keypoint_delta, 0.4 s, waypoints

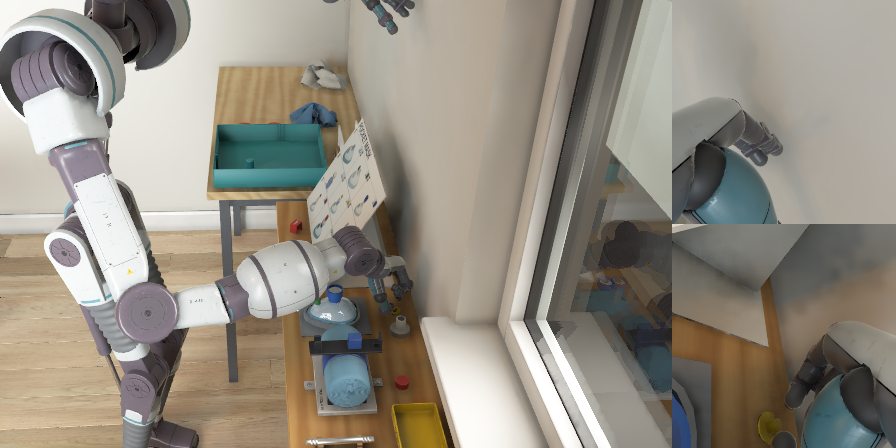R 186 1111 1381, 34 93 -14, 50 -5 87, 13, tips 24 35 134, 26 82 135, 9 54 93. L 154 494 1610, 79 57 -22, -29 4 -96, 119, tips 21 13 152, 30 -130 154, 6 -130 154. Camera 1131, 2 54 84, 100 -4 0

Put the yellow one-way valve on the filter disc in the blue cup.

R500513500502500503498501495t500500500i500500500m500500500 L500500500
